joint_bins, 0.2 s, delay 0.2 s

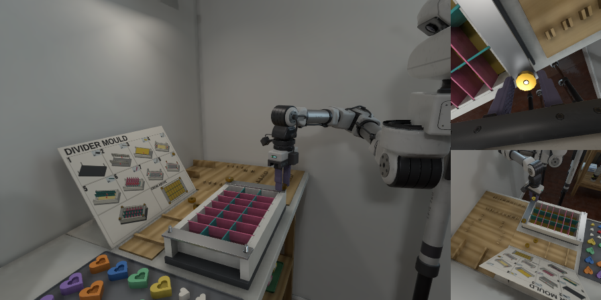R joints 78 99 -73 135 -71 95 76, 557 -50 90, 0 0 -100, -29 -96 0, 38. Torso joints 578. Base. Camera 401 711 397, 42 -88 -24, -91 -42 -3

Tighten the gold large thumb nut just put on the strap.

128 128 128 128 128 128 128 75 128 128 128 128
